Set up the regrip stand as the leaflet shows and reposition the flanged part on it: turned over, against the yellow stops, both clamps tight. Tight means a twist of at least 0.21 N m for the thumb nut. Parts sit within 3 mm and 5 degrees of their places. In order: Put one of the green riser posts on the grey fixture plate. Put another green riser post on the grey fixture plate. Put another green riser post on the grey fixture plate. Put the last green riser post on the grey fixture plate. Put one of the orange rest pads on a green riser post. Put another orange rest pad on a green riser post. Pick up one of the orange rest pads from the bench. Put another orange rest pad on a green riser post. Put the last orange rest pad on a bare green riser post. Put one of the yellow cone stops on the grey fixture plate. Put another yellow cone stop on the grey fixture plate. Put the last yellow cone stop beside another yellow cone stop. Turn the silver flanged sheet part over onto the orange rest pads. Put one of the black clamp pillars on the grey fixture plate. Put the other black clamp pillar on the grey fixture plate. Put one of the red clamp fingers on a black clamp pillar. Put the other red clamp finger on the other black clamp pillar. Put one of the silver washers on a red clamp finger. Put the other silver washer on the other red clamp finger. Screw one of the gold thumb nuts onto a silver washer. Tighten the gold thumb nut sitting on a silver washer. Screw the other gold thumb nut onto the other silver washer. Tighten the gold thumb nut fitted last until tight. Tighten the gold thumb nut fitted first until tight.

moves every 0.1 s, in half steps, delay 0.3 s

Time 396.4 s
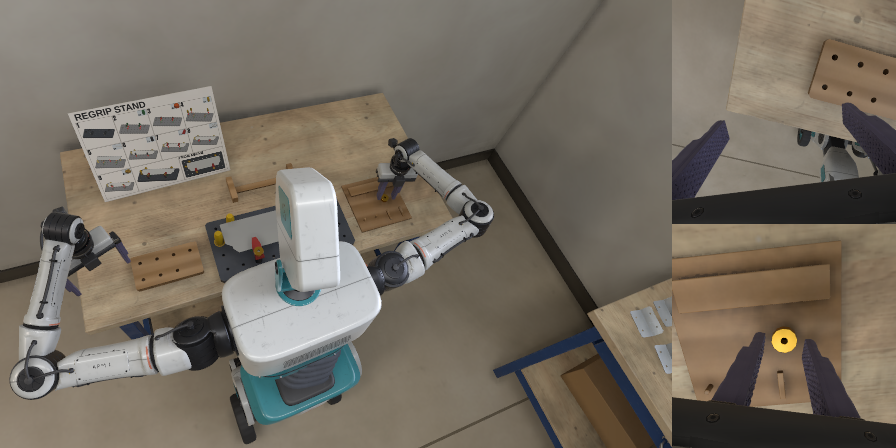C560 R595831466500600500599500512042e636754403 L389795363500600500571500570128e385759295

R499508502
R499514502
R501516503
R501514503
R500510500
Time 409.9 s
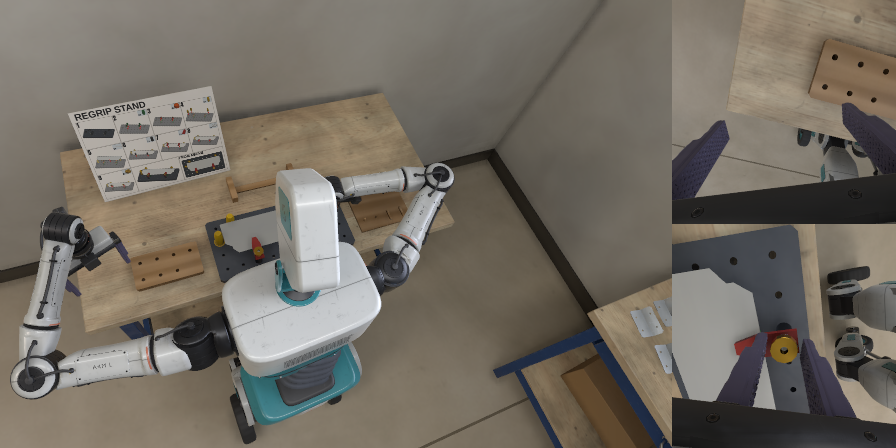C560 R534819416500600500517501401038e608748428 L389795363500600500571500570128e385760295

R500500500500398500500
R500500500500398500500e500498500
R500500500500400500500
R500500500500400500500
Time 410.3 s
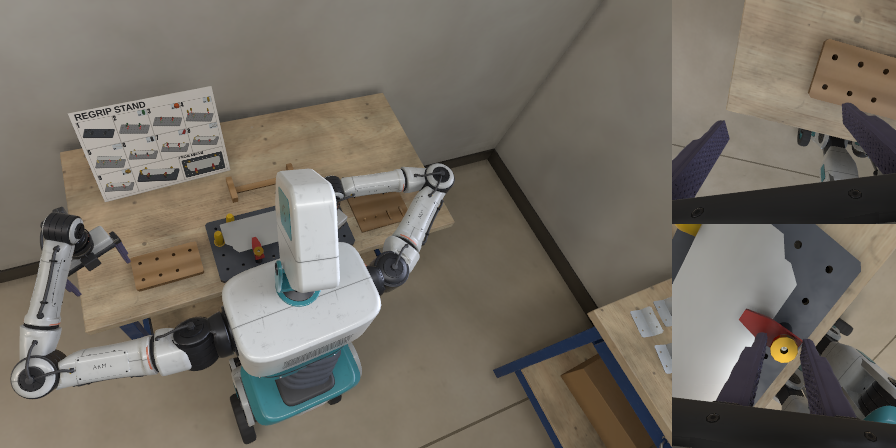C560 R534819416499600500580501440038e609749428 L389795363500600500571500570128e385760295

R501500498500398500500
R500500500502398501500e500498500
R500500500502400501500
R500500500501418498500
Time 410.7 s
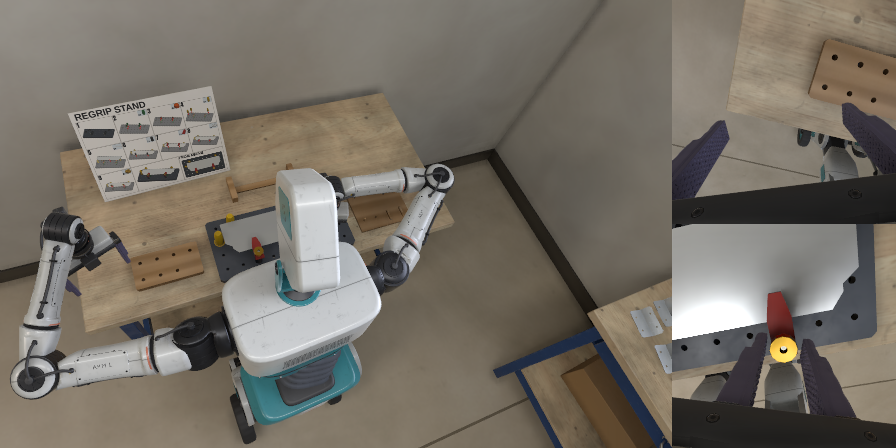C560 R534819416499600499599501513038e609749428 L389795363500600500571500570128e385760295

R500500500501440498500
R500500500500466500500
hold
R500500500
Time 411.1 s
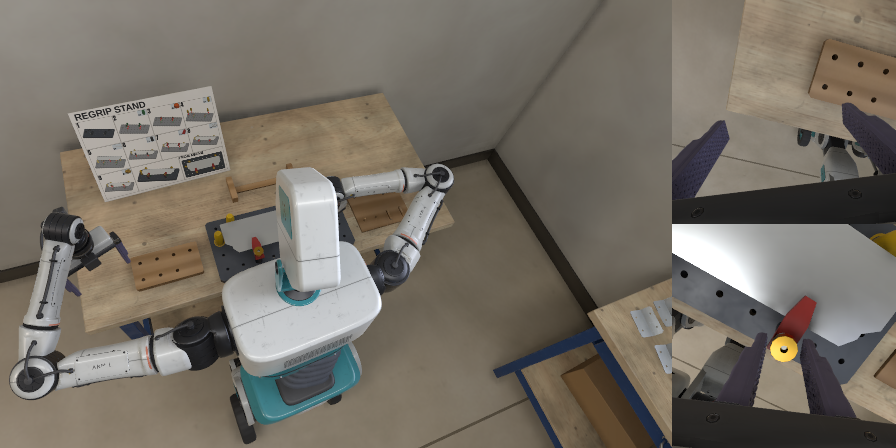C560 R534819416500600500570500571038e609750428 L389795363500600500571500570128e385759295

hold
hold
hold
R499500502
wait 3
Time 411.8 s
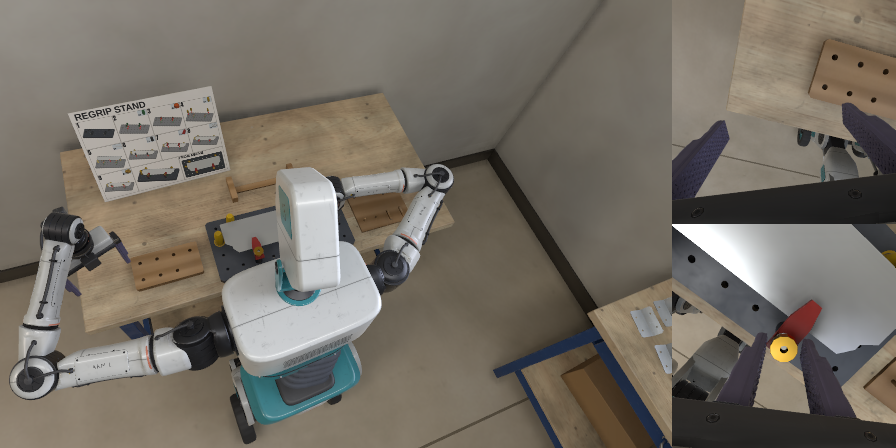C560 R534819416499600500563501578038e609750428 L389795363500600500571500570128e385759295

R498500499500500500495
hold
R500500500
R500500500500500500495
hold
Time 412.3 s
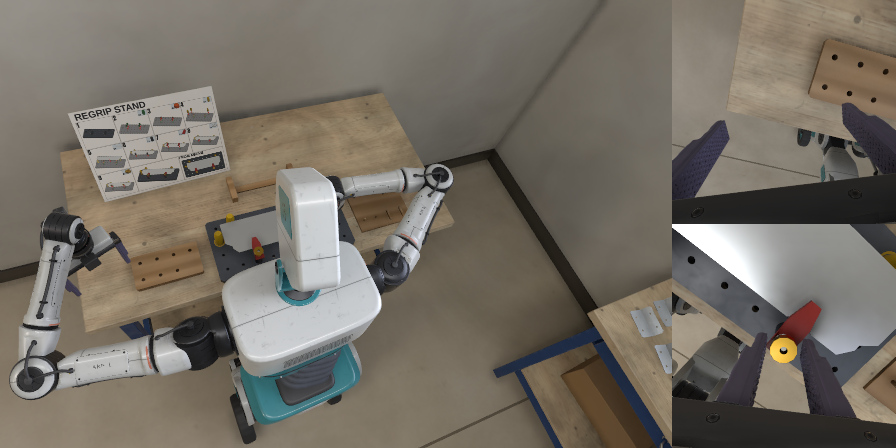C560 R534819416499600500563501578038e608750428 L389795363500600500571500570128e385759295

R500500500500500500495
hold
R500500500500500500495
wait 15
R500500500500504500500
R500500500500516500500
R500500500500526500500
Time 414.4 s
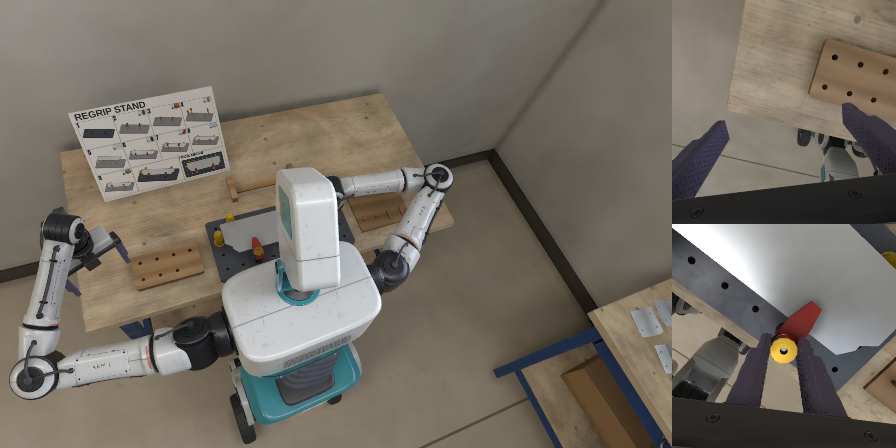C560 R534819416500600500563501578029e608750429 L389795363500600500571500570128e385759295

R500500500500530500500
R500500500500532500500
R500500500500532500500
R500500500500530500500
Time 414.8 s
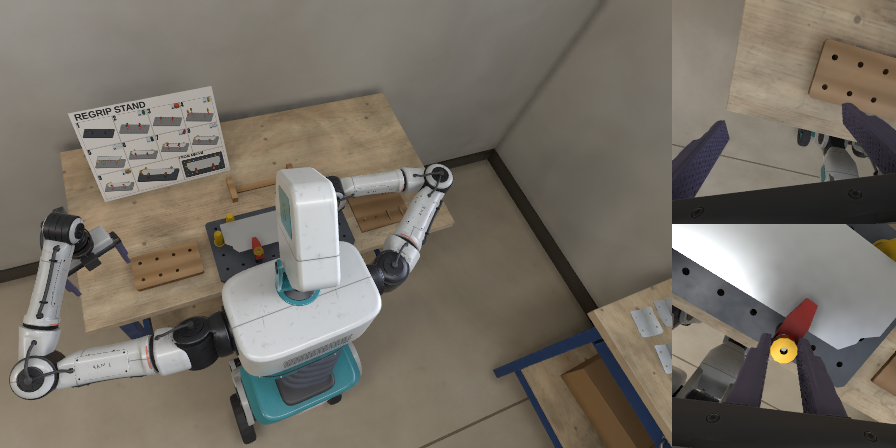C560 R534819416499600500573501569029e608750429 L389795363500600500571500570128e385759295

R500500500500530500500
R500500500500530500500
R500500500500530500500
R500500500500530500500
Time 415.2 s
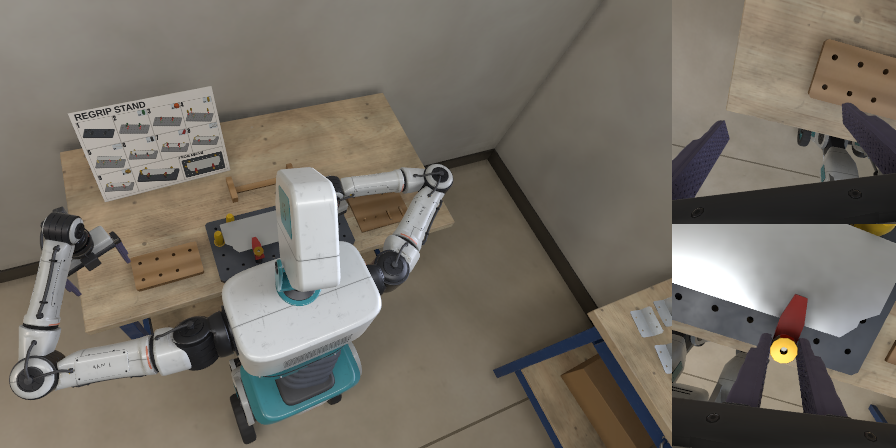C560 R534819416499600500587501550029e608750429 L389795363500600500571500570128e385759295

R500500500500530500500
R500500500500530500500
R501500498500530500500
R501500498500532500500
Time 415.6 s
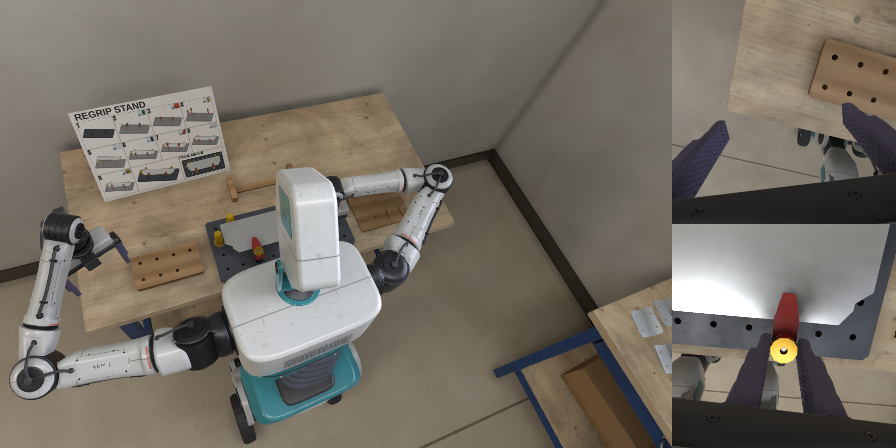C560 R534819416499600500596501528029e608750429 L389795363500600500571500570128e385759295

R501500498500532500500
R500500500500530500500
R500500500500530500500
R500500500500526500500
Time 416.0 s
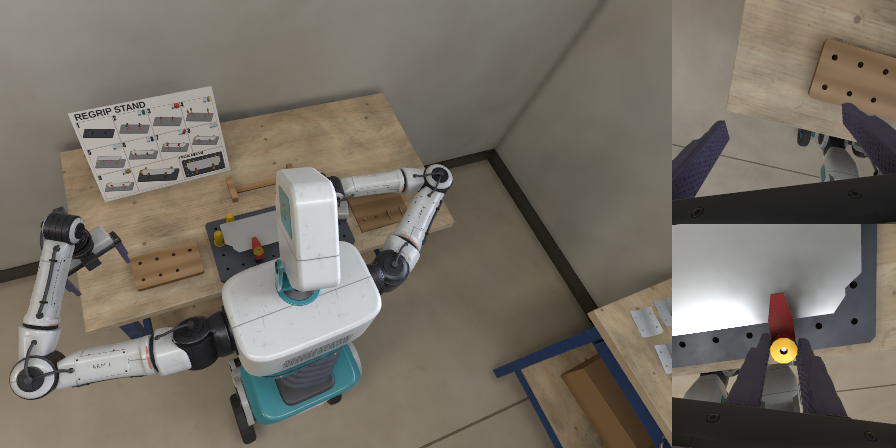C560 R534819416499600500600501505029e608751429 L389795363500600500571500570128e385759295

hold
hold
R500500500500502500500
R500500500499526502500
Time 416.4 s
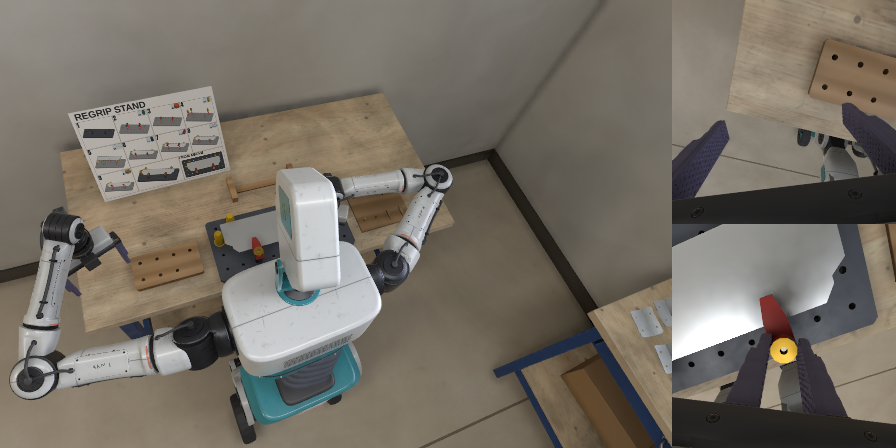C560 R534819416499600501599501485029e608751429 L389795363500600500571500570128e385759295

R500500500499556502500
R500500500500570500500
R501500498500574500500
R501500498500576500500
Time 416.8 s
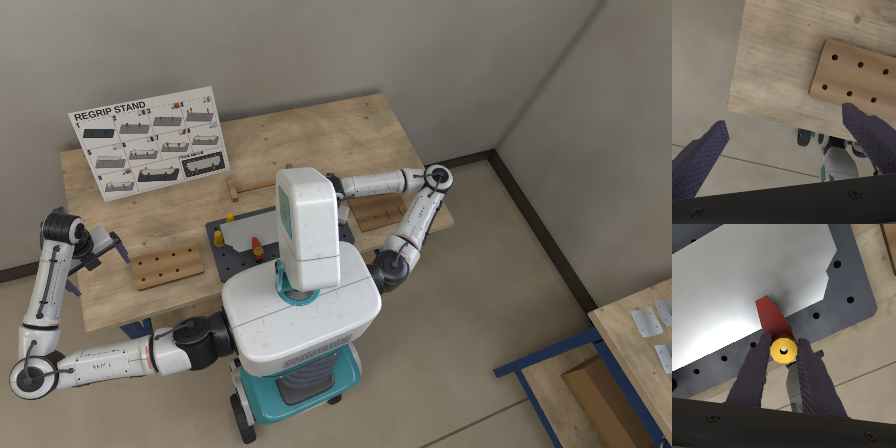C560 R534819416499600500596501471029e609751428 L389795363500600500571500570128e385759295

R501500498499576502500
R500500500499574502500
R500500500498574499500
R500500500498576499505
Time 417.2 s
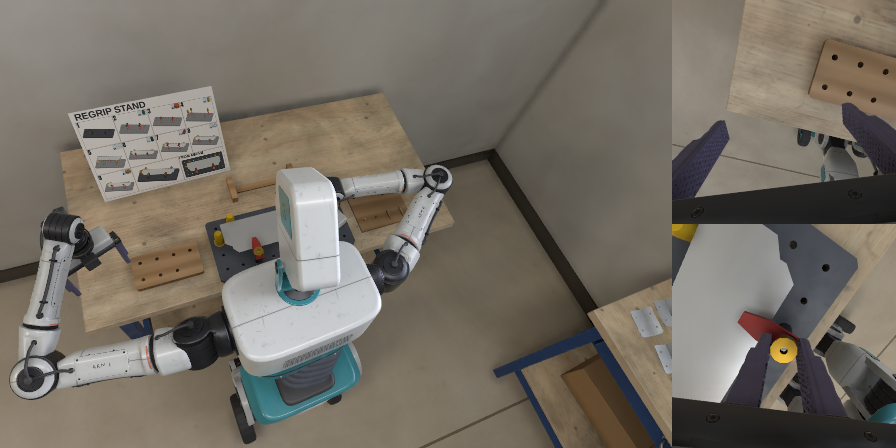C560 R534819416500600501571501429029e608751429 L389795363500600500571500570128e385759295

R500500500500576500500
R500500500500574500500
R500500500500574500505
R498500499500576500505
